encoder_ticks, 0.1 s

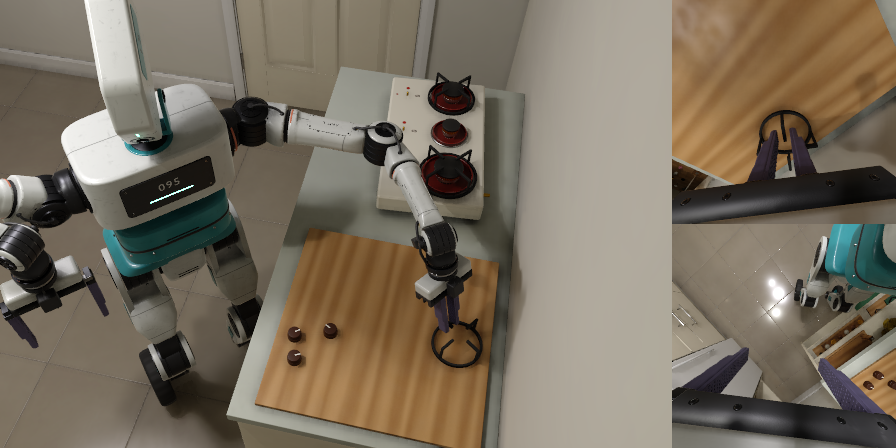R joints -6 130 30 117 -45 89 -141, 330 -292 283, 0 0 -100, 0 100 0, 128. L joints 83 55 -79 69 -103 77 -155, 615 444 72, 29 5 -96, -18 98 0, 22. Torso joints 355. Base. Camera 1138 -163 1452, -52 30 -80, 50 87 0
1980,3531,2394,3374,1536,3056,448,128,2987,2668,1145,2830,881,2926,279,22,355,0,0,2048

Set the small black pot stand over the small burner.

1980,3531,2394,3374,1536,3056,448,128,2987,2667,1145,2827,881,2925,278,0,355,0,0,2048
